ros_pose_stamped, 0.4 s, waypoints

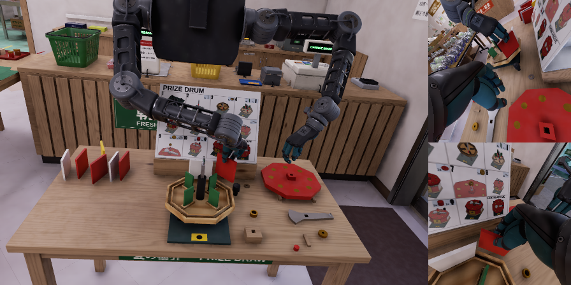R 303 140 967, -22 -19 -96, -69 72 1, 3, tips 15 37 125, 24 55 126, 6 55 125, -11 43 56. L 282 387 972, 0 0 -100, -48 88 0, 16, tips 15 -31 124, 24 -62 125, 6 -62 125, -10 -40 66. Base. Camera 1209 -11 1516, -88 9 -47, 5 99 10
right_pose: {position: {x: 0.3027, y: 0.1396, z: 0.9670}, orientation: {x: 0.371, y: -0.917, z: 0.047, w: 0.137}}
right_gripper: {position: 0.0030}
right_thumb: {thumb_x: 0.0148, thumb_y: 0.0371, thumb_z: 0.1248}
right_index: {index_x: 0.0238, index_y: 0.0548, index_z: 0.1261}
right_middle: {middle_x: 0.0058, middle_y: 0.0554, middle_z: 0.1254}
right_ring: {ring_x: -0.0107, ring_y: 0.0427, ring_z: 0.0557}
left_pose: {position: {x: 0.2818, y: 0.3874, z: 0.9721}, orientation: {x: -0.248, y: 0.969, z: 0.001, w: 0.000}}
left_gripper: {position: 0.0158}
left_thumb: {thumb_x: 0.0153, thumb_y: -0.0313, thumb_z: 0.1245}
left_index: {index_x: 0.0239, index_y: -0.0623, index_z: 0.1253}
left_middle: {middle_x: 0.0063, middle_y: -0.0621, middle_z: 0.1251}
left_ring: {ring_x: -0.0098, ring_y: -0.0404, ring_z: 0.0662}
base: {forward: 0.0000, left: 0.0000, turn_left: 0.000}

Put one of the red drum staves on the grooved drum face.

right_pose: {position: {x: 0.3107, y: 0.1329, z: 0.9584}, orientation: {x: 0.370, y: -0.918, z: 0.046, w: 0.134}}
right_gripper: {position: 0.0000}
right_thumb: {thumb_x: 0.0166, thumb_y: 0.0529, thumb_z: 0.1188}
right_index: {index_x: 0.0218, index_y: 0.0462, index_z: 0.1227}
right_middle: {middle_x: 0.0054, middle_y: 0.0483, middle_z: 0.1221}
right_ring: {ring_x: -0.0108, ring_y: 0.0427, ring_z: 0.0556}
left_pose: {position: {x: 0.2818, y: 0.3878, z: 0.9724}, orientation: {x: -0.248, y: 0.969, z: 0.001, w: 0.000}}
left_thumb: {thumb_x: 0.0154, thumb_y: -0.0314, thumb_z: 0.1245}
left_middle: {middle_x: 0.0063, middle_y: -0.0618, middle_z: 0.1251}
left_ring: {ring_x: -0.0098, ring_y: -0.0404, ring_z: 0.0663}
base: {forward: 0.0001, left: 0.0000, turn_left: 0.000}
